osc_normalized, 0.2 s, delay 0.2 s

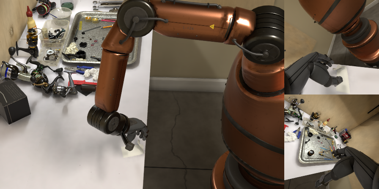R 590 65 223, 0 0 -100, 100 0 0, 81, tips 13 -10 103, 18 89 104, 3 90 105, -11 90 102. L 261 403 42, 1 -7 -100, -9 99 -7, 43, tips 13 -11 104, 17 -67 105, 4 -67 105, -11 -68 102. Camera -431 1002 1038, 56 -50 -66, -67 -74 0

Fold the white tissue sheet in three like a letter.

[0.000, -0.001, 0.000, 0.000, 0.000, 0.000, -1.00, 0.000, 0.000, 0.000, 0.000, 0.000, 0.000, 0.000, 0.000, 0.000, 0.000, 0.000, 0.000, 0.001, 0.009, -0.032, -0.081, 0.043, -0.380, -0.06, 0.000, 0.000, 0.000, 0.000, 0.000, 0.000, 0.000, 0.000, 0.000, 0.000, 0.000, 0.000]
